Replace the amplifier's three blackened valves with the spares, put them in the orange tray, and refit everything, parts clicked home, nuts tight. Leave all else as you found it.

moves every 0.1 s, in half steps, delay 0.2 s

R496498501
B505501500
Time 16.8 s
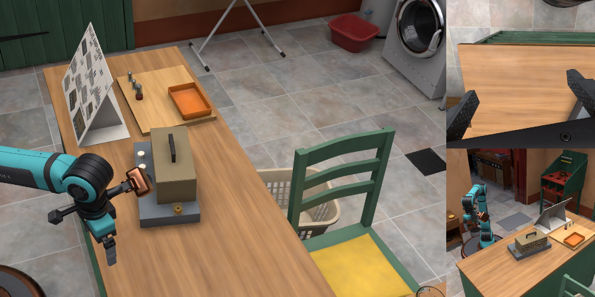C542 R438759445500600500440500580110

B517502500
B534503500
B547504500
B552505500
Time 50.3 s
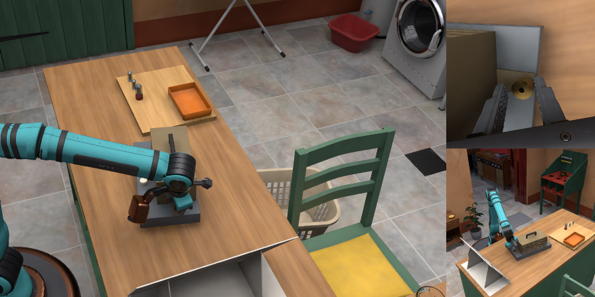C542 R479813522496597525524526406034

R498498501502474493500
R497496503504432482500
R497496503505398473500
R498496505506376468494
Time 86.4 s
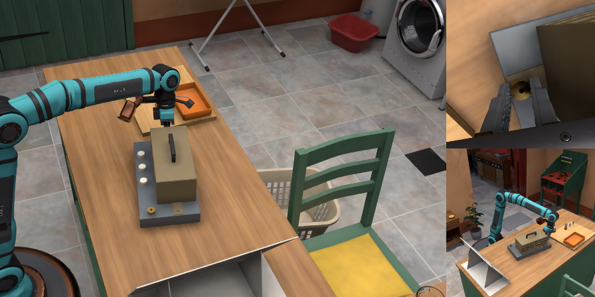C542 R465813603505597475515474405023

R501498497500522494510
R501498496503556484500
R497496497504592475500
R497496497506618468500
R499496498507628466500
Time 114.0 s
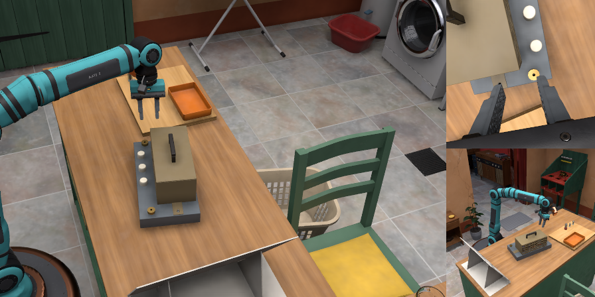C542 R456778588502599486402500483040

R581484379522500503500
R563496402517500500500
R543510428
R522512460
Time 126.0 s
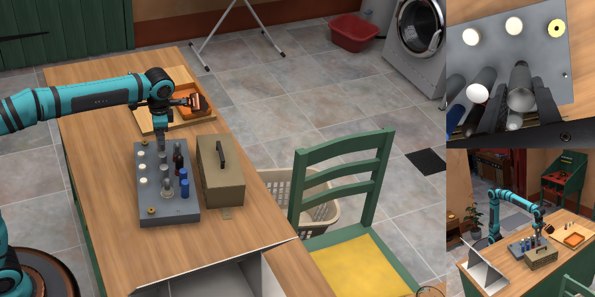C542 R461794584500600500483500599030

R497490499
hold
hold
R483492487
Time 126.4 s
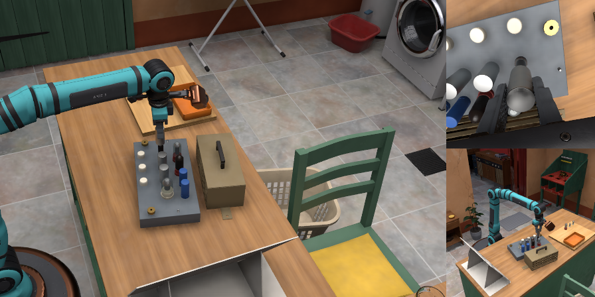C542 R461790584500600500483500599030

R468494475
R449522458
R444556450
R457576462
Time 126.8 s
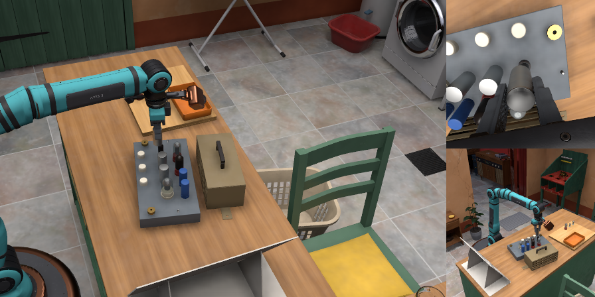C542 R455791580500600500483500599030

R476576481
R492560494
R497544497
R497522497
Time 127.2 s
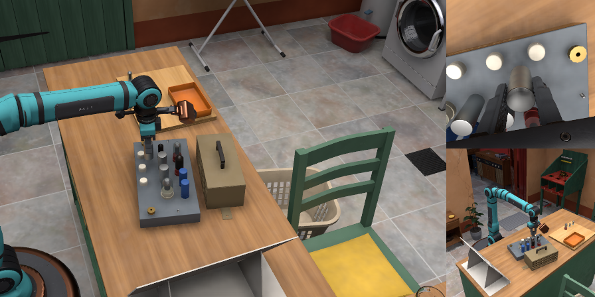C542 R451803577500600500483500599030

hold
hold
hold
R497498499500500500514
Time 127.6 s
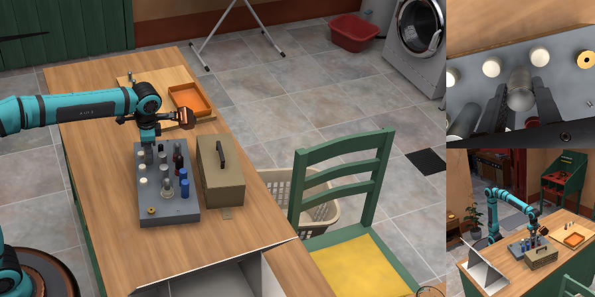C542 R451806576500600500483500599030

hold
hold
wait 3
R498472501
R503448503502500499495
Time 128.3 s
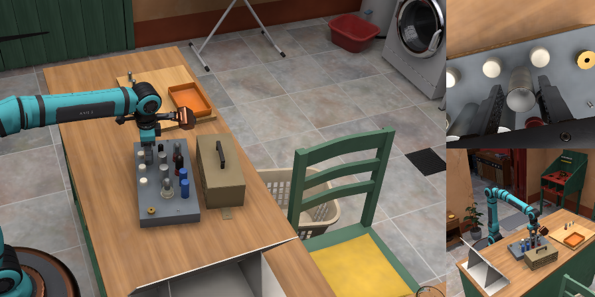C542 R451806576500600500483500599044

R524438521
R546450541500498500497
R558480552
R552504547
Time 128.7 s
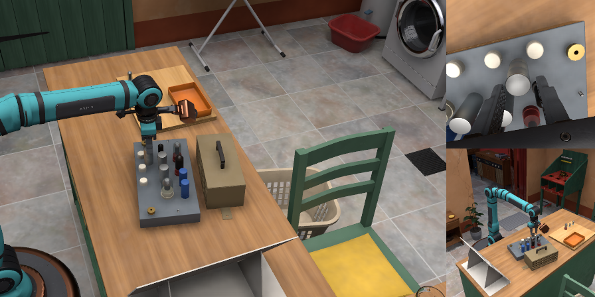C542 R454798579500600501483499598036

R531510529
R513506512
hold
hold
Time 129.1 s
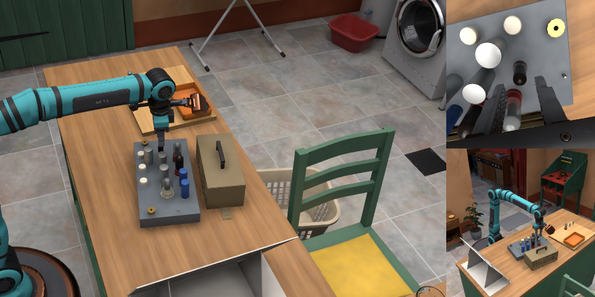C542 R461799585500600500482500598036

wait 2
R499516498
R498536494
R496552495
R494552494
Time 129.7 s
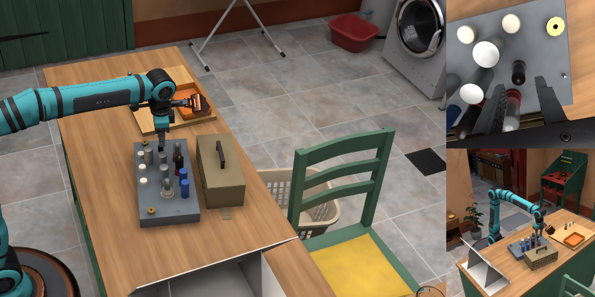C542 R462802585500600500482500598036

R495536498
hold
R497504499501502497500
hold
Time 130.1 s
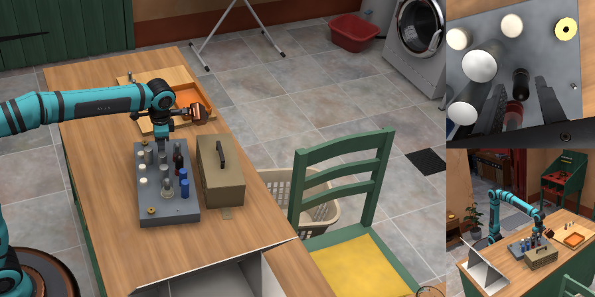C542 R461808585500600500482500598036

hold
R497498499500500500500
R498498501500500500473
hold
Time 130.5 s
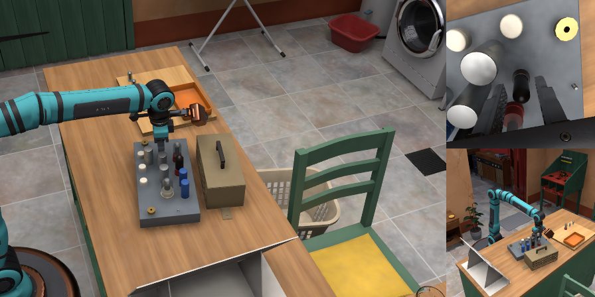C542 R461809584501600500483500598034

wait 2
R497492499
R497482499
R496470499
R496454499
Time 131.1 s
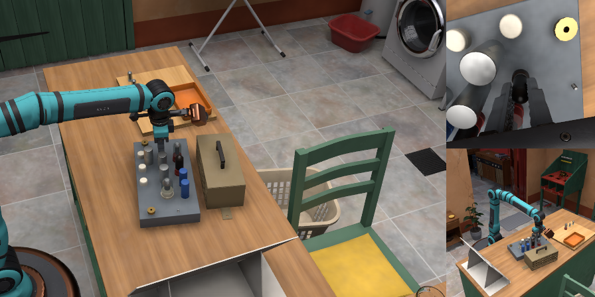C542 R461808585500600500483500599017

R496446499
R497448499
R499464498
R499476498
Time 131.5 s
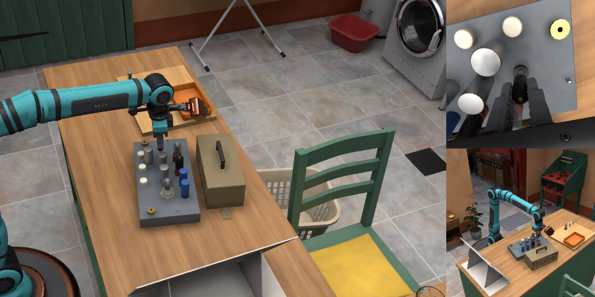C542 R460801584501600500483500599017

hold
hold
R498498501
hold
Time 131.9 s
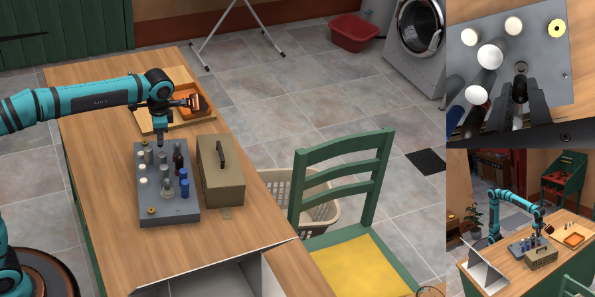C542 R461798584501600500483500599017

R497498503
R488496519500498500500
R477494542500494500500
R463488576501490497500
R454482605501488497500
R448478624503488497500
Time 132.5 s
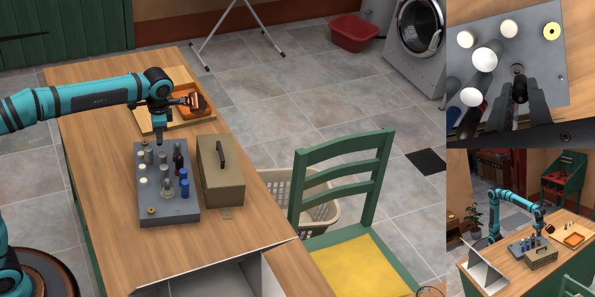C542 R459798589501600500481500598017

R445480635503488497500
R444486638503486497500
R444490642503486497500
R441490641503486497500
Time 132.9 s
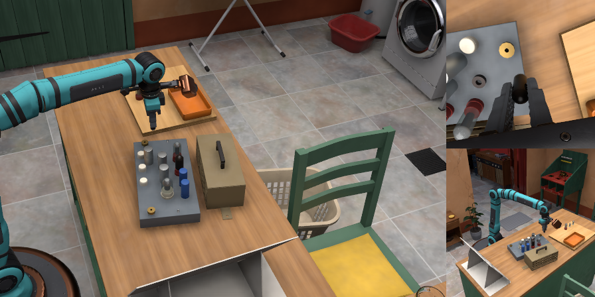C542 R449795612503600501473500596017

R439486642503486497500
R438486638502486495500
R437486636502486495500
R442484632503486497500
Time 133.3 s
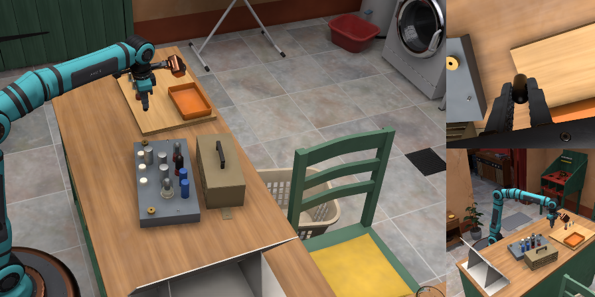C542 R440793637505600502465500594017

R449482626503486497500
R459484601
R467488571502492499500
R479492537502496499500
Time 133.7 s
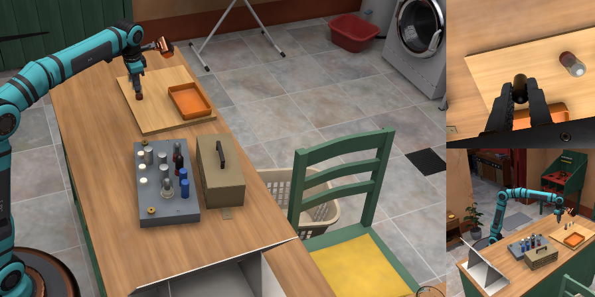C542 R432791656507600503458500591017

R490494514
hold
hold
hold
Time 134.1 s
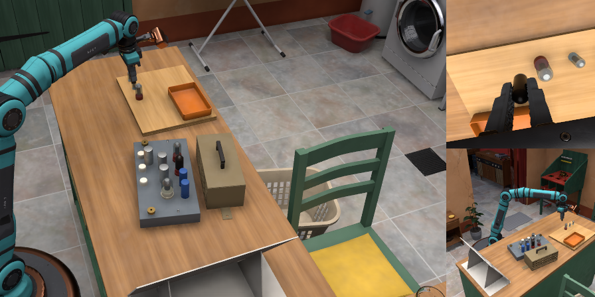C542 R428790663508600504456500590017

hold
hold
R502496493
hold
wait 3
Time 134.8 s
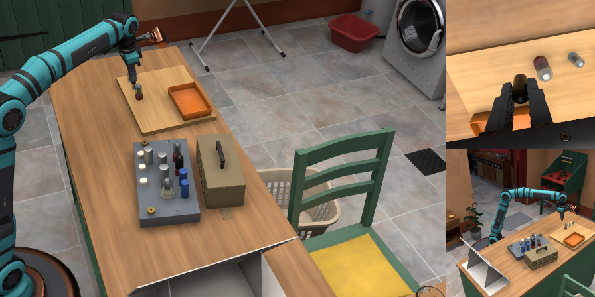C542 R429790663508600504456500590017

R524506496506498492500
R552516492513496483500
R598532489521492469500
R631542486530490458500
R653550485533488448500
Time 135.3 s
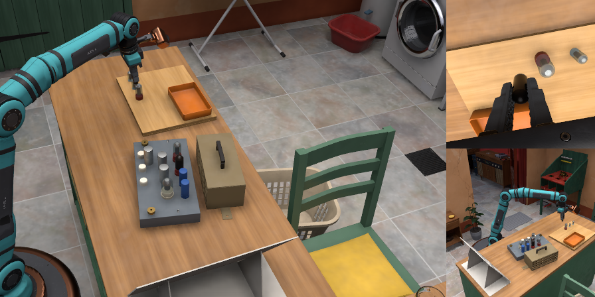C542 R436793662515598510454499589017

R661550482536488445500
R662550484535488441500
R657548488535488441500
R640540489533490442500
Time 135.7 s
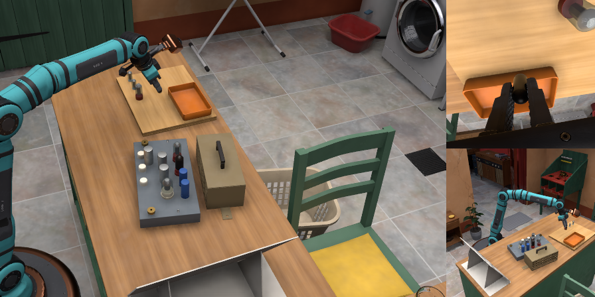C542 R459801660538588527448497585017

R619534490528492448500
R592538489521494463500
R564546490
R538546493
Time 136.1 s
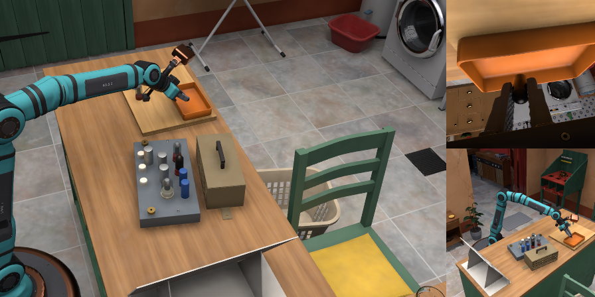C542 R482808659561566543443499582017

R516534499
R504518499
R500508500
hold
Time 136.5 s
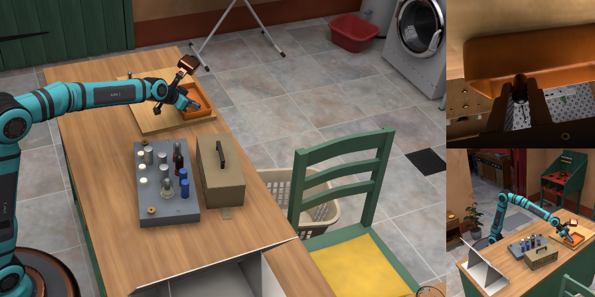C542 R489816658564561546442500581017

hold
hold
hold
hold
hold
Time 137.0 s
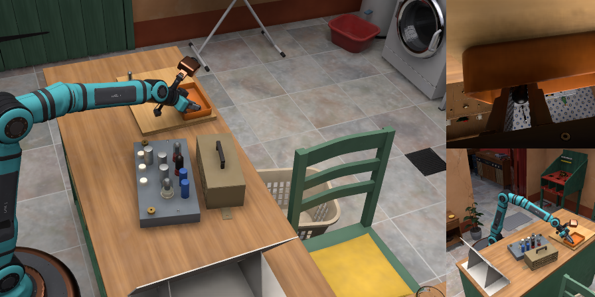C542 R489816658564562546442500581017

R497496499
hold
hold
R499498498500500500515
R499498498500500500513
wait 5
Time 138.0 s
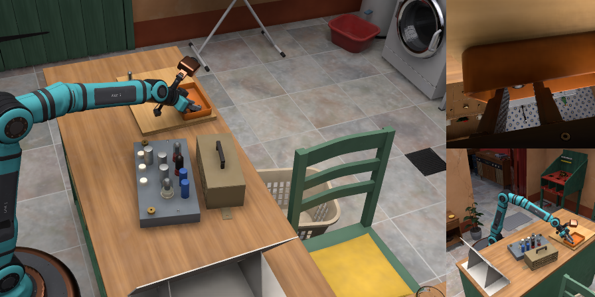C542 R489816658564562546442500581030

hold
R485478505499500503500
R467462516496502508504
R429456533489504523500
R394464549482508538500
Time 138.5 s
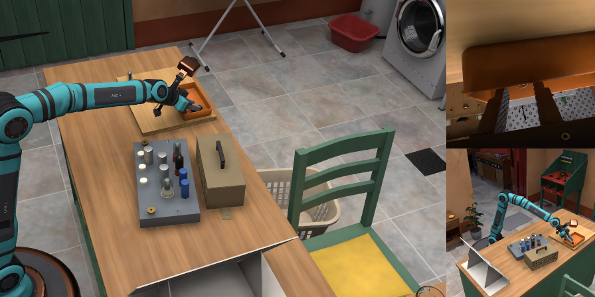C542 R488815659564562546442500581031

R369472562475510549500
R359474568472510552500
R354474572472510552500
R352474573472510552500
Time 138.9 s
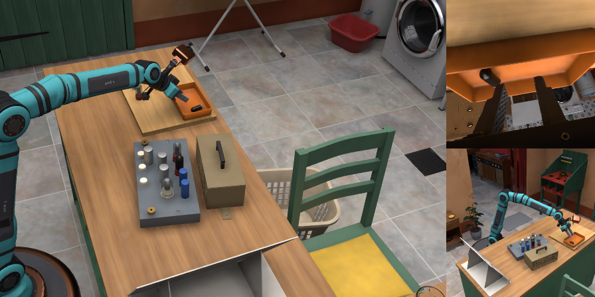C542 R468809669548581533447496585034

R349474572470512553500
R347474570468512554505
R350480567467514552500
R361488563468512549497
